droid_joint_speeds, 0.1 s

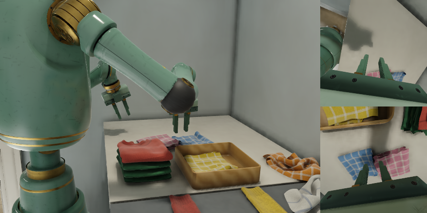R joints 46 39 -56 104 88 -106 12, 450 -184 882, 9 12 -99, -96 29 -5, 30. L joints 14 13 -43 126 54 -137 -10, 360 92 892, 35 -2 -94, 89 -30 34, 30. Torso joints 379. Base. Camera -233 -977 1222, 58 78 -24, 81 -59 1

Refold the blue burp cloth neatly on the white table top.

[0.38, -0.45, 0.03, -1.07, 0.23, -0.04, -0.62, 0.69, 0.00, 0.00, 0.00, 0.00, 0.00, 0.01, 0.00, 0.72, 0.000, 0.000, 0.000, 0.00]
